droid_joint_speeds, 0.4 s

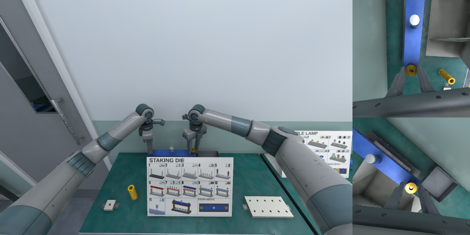R joints 76 25 -80 88 -103 93 32, 654 -106 983, -1 1 -100, 50 -87 -1, 43. L joints 60 22 -52 89 60 -113 152, 658 151 986, -1 1 -100, -98 -19 1, 33. Torso joints 805. Base. Camera 147 -1 1550, 84 -1 -55, -1 -100 0

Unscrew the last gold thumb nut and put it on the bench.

[0.00, 0.00, 0.00, 0.00, 0.00, 0.00, 0.00, 0.71, 0.00, 0.00, 0.00, 0.00, 0.00, 0.00, 0.00, 0.82, 0.000, 0.000, 0.000, 0.000]
